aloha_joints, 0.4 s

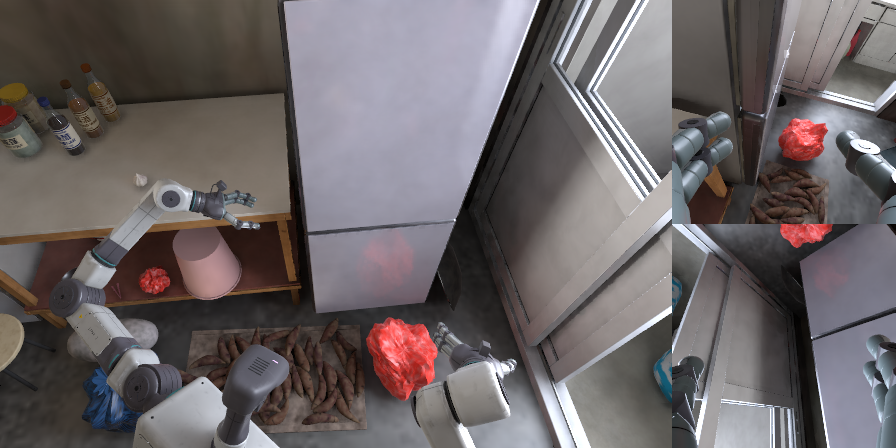R joints 149 58 -60 110 97 -104 -47, 646 -287 322, 62 15 -77, -22 98 1, 126, tips 0 -75 146, 12 74 147, -12 74 147. L joints 143 93 -91 98 -54 63 -118, 675 411 162, 64 -56 -52, -59 -80 14, 85, tips 0 51 146, 12 -50 147, -12 -50 147. Torso joints 7. Camera 241 -262 1167, 45 37 -81, 63 -78 0
[2.495, 1.617, -1.581, 1.714, -0.945, 1.095, -2.057, 0.67, 0.000, 0.051, 0.146, 0.012, -0.050, 0.147, -0.012, -0.050, 0.147, 2.599, 1.019, -1.053, 1.929, 1.700, -1.822, -0.817, 1.00, 0.000, -0.075, 0.146, 0.012, 0.074, 0.147, -0.012, 0.074, 0.147, 0.007]

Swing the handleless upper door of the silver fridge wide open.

[2.447, 1.655, -1.639, 1.790, -0.704, 0.747, -2.330, 0.67, 0.000, 0.052, 0.146, 0.012, -0.051, 0.147, -0.012, -0.051, 0.147, 2.599, 1.019, -1.053, 1.928, 1.700, -1.823, -0.817, 1.00, 0.000, -0.075, 0.146, 0.012, 0.074, 0.147, -0.012, 0.074, 0.147, 0.007]
